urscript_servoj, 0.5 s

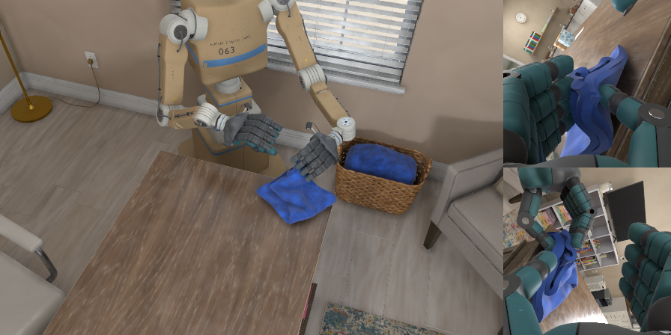R joints 19 19 116 52 -49 -2, 654 -126 932, 79 60 -13, 30 -19 94, 92, tips 0 -56 180, 43 62 184, 14 62 184, -14 62 184, -43 62 184. L joints 53 9 47 92 -65 -49, 748 -51 852, 30 -95 -11, -56 -8 -82, 28, tips 0 26 178, 43 -27 183, 14 -27 183, -14 -27 183, -43 -27 183. Torso joints 366. Camera 1728 -751 2145, -61 31 -73, 45 89 0
servoj([0.3401, 0.3351, 2.0193, 0.9031, -0.8609, -0.0422]) # right
rq_move(105) # right
set_thumb([0.000, -0.056, 0.180]) # right
set_index([0.043, 0.062, 0.184]) # right
set_middle([0.014, 0.062, 0.184]) # right
set_ring([-0.014, 0.062, 0.184]) # right
set_little([-0.043, 0.062, 0.184]) # right
servoj([0.9183, 0.1498, 0.8271, 1.6140, -1.1288, -0.8588]) # left
rq_move(210) # left
set_thumb([0.000, 0.026, 0.178]) # left
set_index([0.043, -0.027, 0.183]) # left
set_middle([0.014, -0.027, 0.183]) # left
set_ring([-0.014, -0.027, 0.183]) # left
set_little([-0.043, -0.027, 0.183]) # left
set_torso([0.366])

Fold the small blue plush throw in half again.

rq_move(104) # right
set_index([0.043, 0.063, 0.184]) # right
set_middle([0.014, 0.063, 0.184]) # right
set_ring([-0.014, 0.063, 0.184]) # right
set_little([-0.043, 0.063, 0.184]) # right
servoj([0.8991, 0.1448, 0.8440, 1.6100, -1.1278, -0.8610]) # left
rq_move(255) # left
set_thumb([0.000, 0.016, 0.176]) # left
set_index([0.043, -0.020, 0.182]) # left
set_middle([0.014, -0.020, 0.182]) # left
set_ring([-0.014, -0.020, 0.182]) # left
set_little([-0.043, -0.020, 0.182]) # left
